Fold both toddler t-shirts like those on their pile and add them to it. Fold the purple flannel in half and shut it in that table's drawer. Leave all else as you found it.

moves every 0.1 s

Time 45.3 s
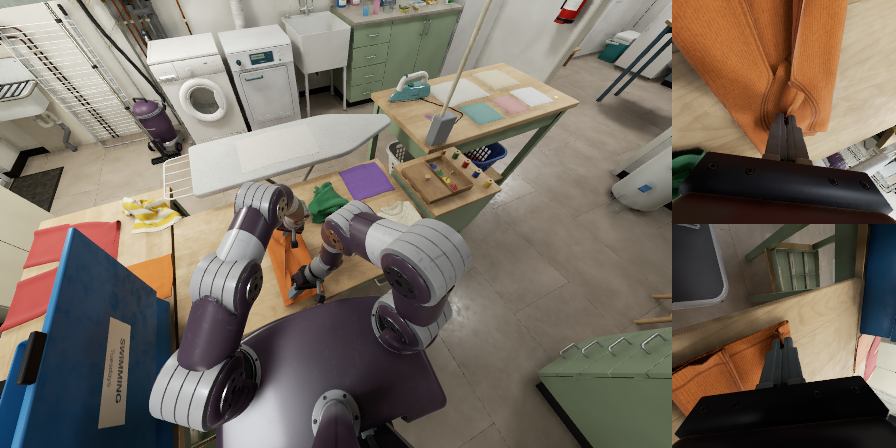C557 R461703306439574472433433469003e509594307 L447703370462591519407462495004e462593320

hold
hold
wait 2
R498499498500500500514 L501500499499499498514
R497499497500500500519e496499501 L501500499499498496516
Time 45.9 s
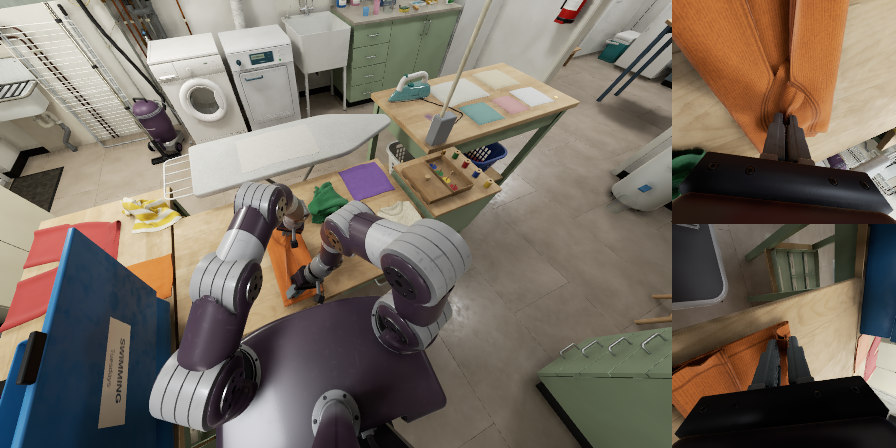C557 R460703305439574472433433469022e509594307 L447703370464591518407464495020e462593320

R496500497e495499502 L502500499499497495500
R496500498e493499504 L503500499500497495497e496500501
R499499500501498498500e495497503 L506501500499497494500
R503499500502497497500e495494504 L509501501499497494500e498501500
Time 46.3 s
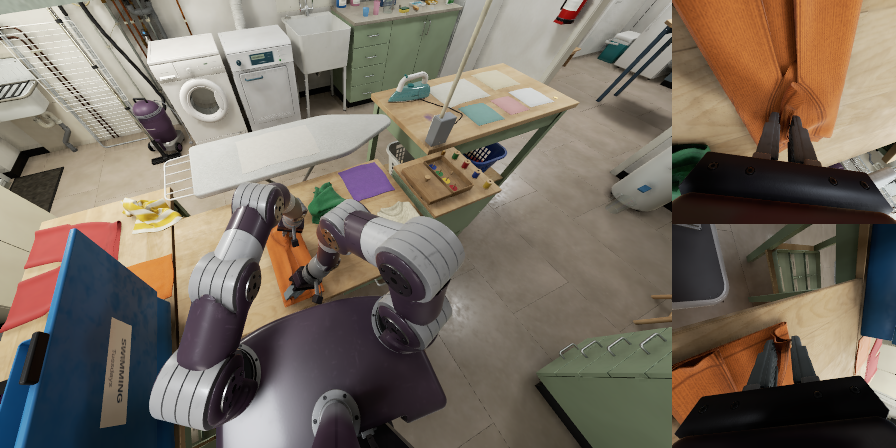C557 R460704305441576471432435467022e507594308 L449705370470594516405471491017e461594321

R506498502503497496500 L514501502499497494500
R509499502502496496500 L518502502499498494500
R511498504502496496500 L521501504500498494500
R512498505502496495500 L521501505500497494497
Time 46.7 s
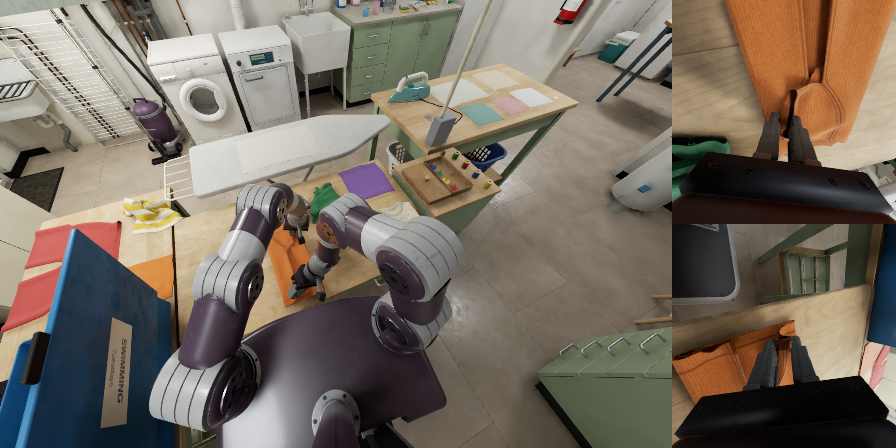C557 R464704307447580471431440461022e506591310 L457706372477596514403479487017e462596321

R513498505503496495500 L520501505499497494496
R514498505503496496500 L518501504499498494507
R514497505502496496500 L513500502500498494500
R513496505503496496505 L509499500500498494504
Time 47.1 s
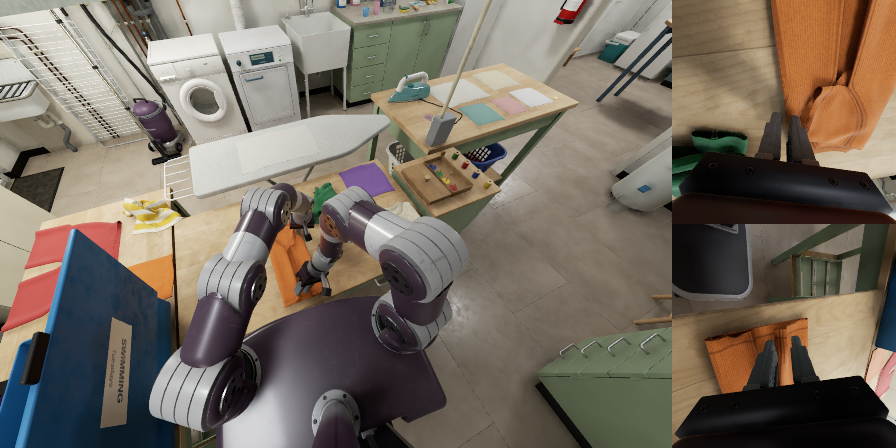C557 R469703309453584471430445455024e508588311 L463706374485598512402487484018e463598321

R514496505506493496500 L505495496498502495500
R515495506509490497500 L503491492496507496504
R515493506511489498500 L502486487496510497500
R515492506512489499500 L502482484496510498503
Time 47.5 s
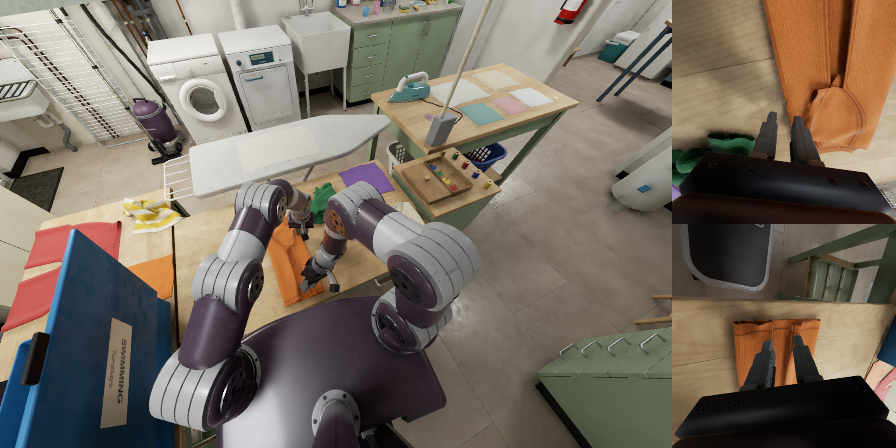C557 R476701312460588477435454439027e511584310 L465702370491599509401491494025e462594321

R514493505511489499500 L502483481496510498500
R513494504511488498504 L502486480496510498500
R510496503509488498500 L499490479497511498500
R507497502507488499500 L496493478498512498505
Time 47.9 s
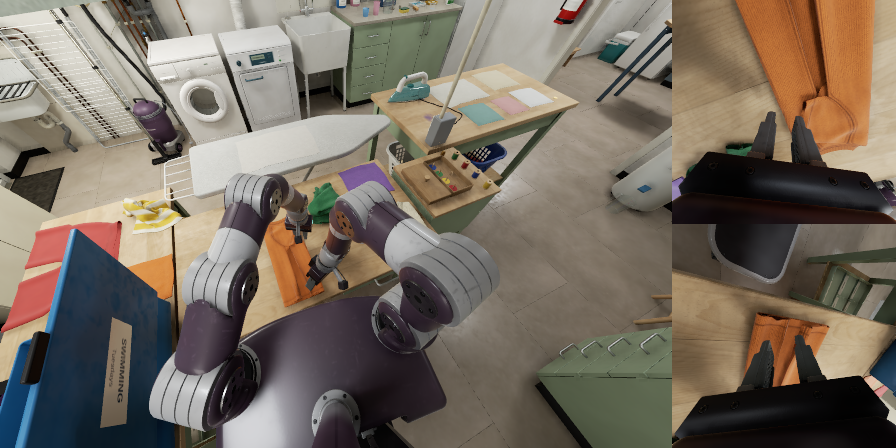C557 R480698315464592483446465423031e514580307 L465697363495600506401494510030e461585318

R506498501505488499500 L492495475499513498500
R505498501505488499503 L489496473499512497500
R505498501505488499500 L485495471500513497500
R505498501505488499500 L483496470500513498504
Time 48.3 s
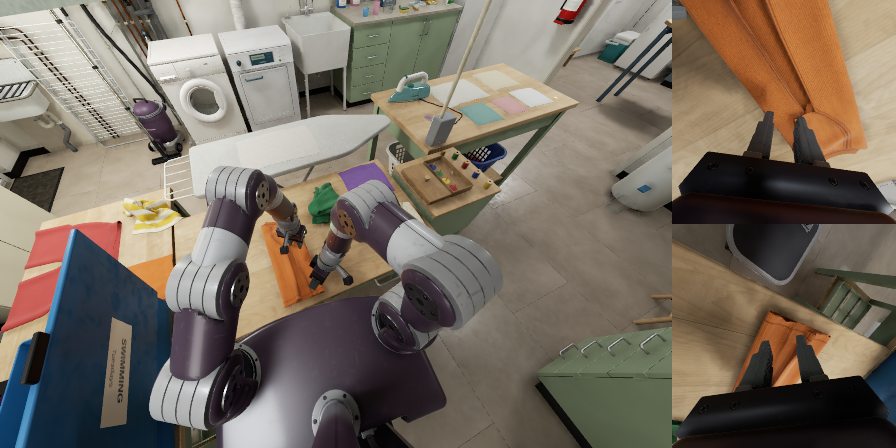C557 R483698315468593484461471413034e515579306 L460696352500600506404498528034e457578315

R505498501505489499500e498496502 L482496469500513498500e492492495
R505499500505489499503 L482496469499512498500
R504499500505488499500 L482496469499512498500
R503499500505488499500 L483497469500513498504
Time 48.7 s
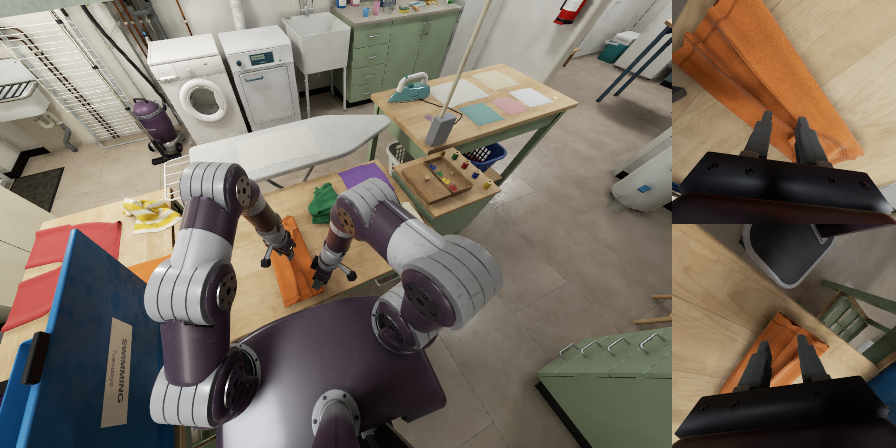C557 R485698316471595485476478406037e515578307 L453695339504600506411501545038e451572312

R503499500506488499500 L486498469500513498500
R502499500506488499503 L490498469499513497500
R501499500505488499500 L495499471499513497500
R501499500505488499500 L499500473500513498504
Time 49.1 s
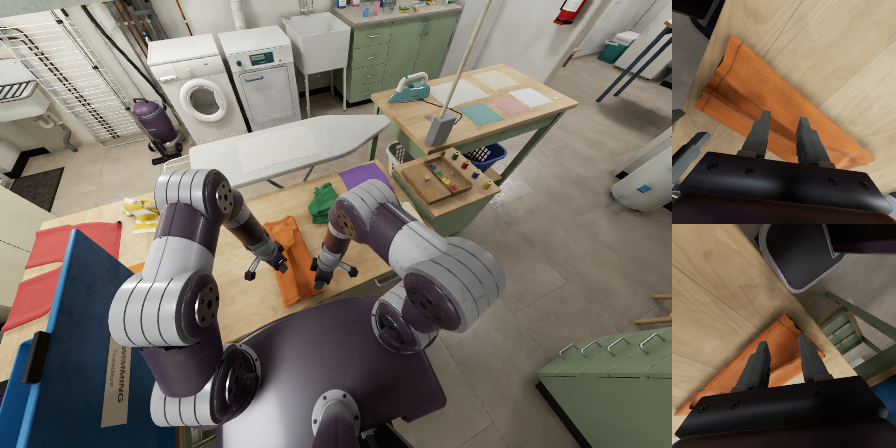C557 R485698317475596487493485401040e514577305 L450694327509599505420504561042e446570306

R501500499505488499500 L503502474501513499500
R500500499504487499503 L506503473501513499500
R500501498504487498500 L509504472501512499500
R499502498504487498500 L510506471502512499503
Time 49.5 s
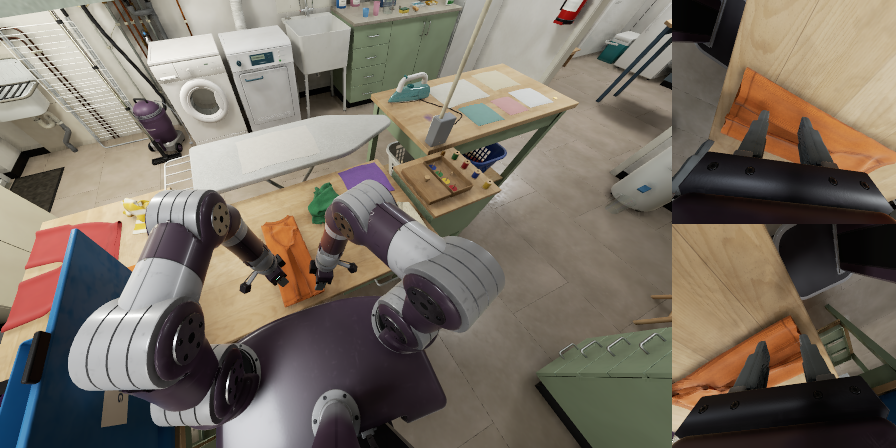C557 R485698316479597489511491401043e513577305 L453696317511599505433503574045e446571296

R499503497504487498500 L511507471502512499500
R499503496504487498503 L510507472502512500500
R500502496504487498500 L509507475501512500500
R499502497504487499500 L508507478501512499503
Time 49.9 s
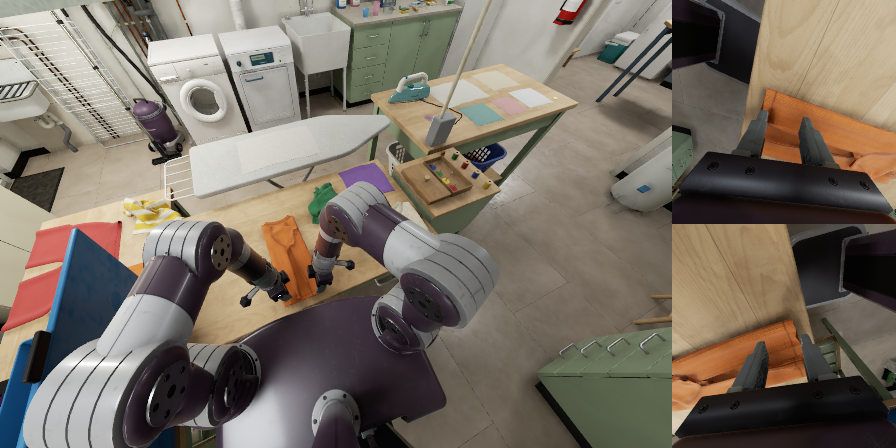C557 R485699315483598491530496405046e510577304 L457699306512599506447501585048e449575285

R499501498504487499500 L507505483502512499500e501506485
R500500498504488498500 L504503489502511499500
R500500499503493499500 L502501494
R500500500501498500505 L501500498500502500500
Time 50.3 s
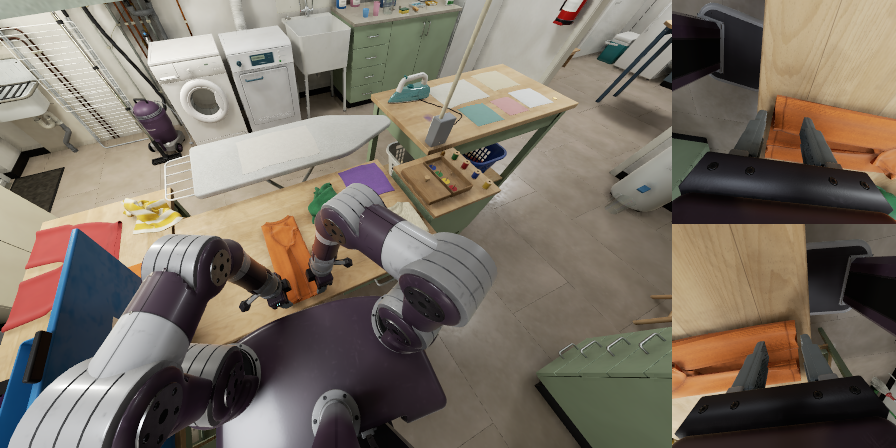C557 R485700315486599493542500409046e509577303 L458701302514599507457500590048e450577280

hold
R500499500500500500500
R500499499500500500497
hold
